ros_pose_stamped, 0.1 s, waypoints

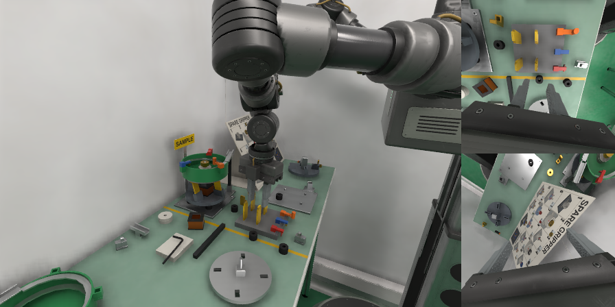R 576 -75 362, 0 0 -100, 64 77 0, 110. L 404 305 113, 3 -2 -100, -98 18 -3, 35. Base. Camera 183 844 442, 47 -82 -32, -86 -50 1
right_pose: {position: {x: 0.5758, y: -0.0749, z: 0.3621}, orientation: {x: 0.342, y: 0.940, z: -0.001, w: 0.001}}
right_gripper: {position: 0.1100}
left_pose: {position: {x: 0.4038, y: 0.3048, z: 0.1130}, orientation: {x: -0.639, y: 0.769, z: -0.016, w: 0.004}}
left_gripper: {position: 0.0350}
base: {forward: 0.0000, left: 0.0000, turn_left: 0.000}

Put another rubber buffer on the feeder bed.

right_pose: {position: {x: 0.5762, y: -0.0753, z: 0.3621}, orientation: {x: 0.337, y: 0.942, z: 0.002, w: -0.001}}
left_pose: {position: {x: 0.4030, y: 0.3179, z: 0.0861}, orientation: {x: -0.680, y: 0.733, z: -0.005, w: 0.001}}
base: {forward: -0.0001, left: 0.0000, turn_left: 0.000}
